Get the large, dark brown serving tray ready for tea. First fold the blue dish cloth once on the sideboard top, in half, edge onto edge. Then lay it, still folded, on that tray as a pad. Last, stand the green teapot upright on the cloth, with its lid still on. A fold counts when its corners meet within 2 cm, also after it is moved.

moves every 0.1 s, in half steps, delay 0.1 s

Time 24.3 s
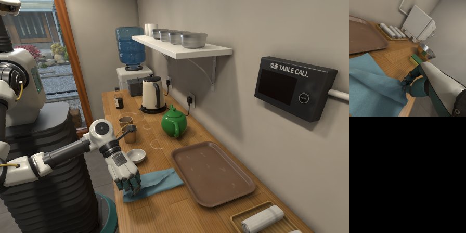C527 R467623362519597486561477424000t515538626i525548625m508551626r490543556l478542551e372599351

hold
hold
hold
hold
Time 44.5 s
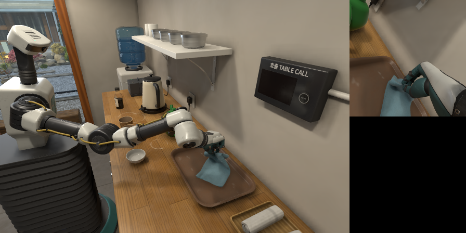C527 R542621404533594512562469572000t514540624i524551626m505553625r490543556l478542551e436597397

R488502511497496503500
R478510523490486507500
R468516533484478512500
R465518535480476513500
R465522535481476512500
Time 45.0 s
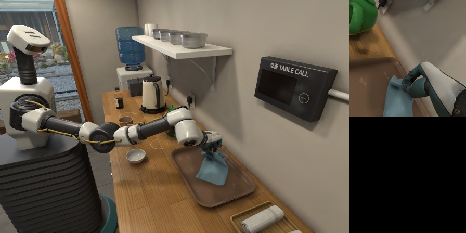C527 R538624408527596508556478580000t514540624i524551626m505553625r490543556l478542551e437596401

R469524531484478509500
R472526526486482508500
R477528519488486505500
R484524512494490503500
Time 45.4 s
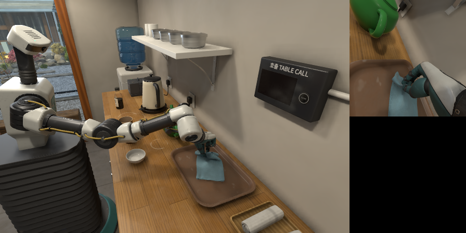C527 R533630413520598500545491589000t514540624i524551626m505553625r490543556l478542551e437597405

R490512507
hold
R493502501499500501500
hold
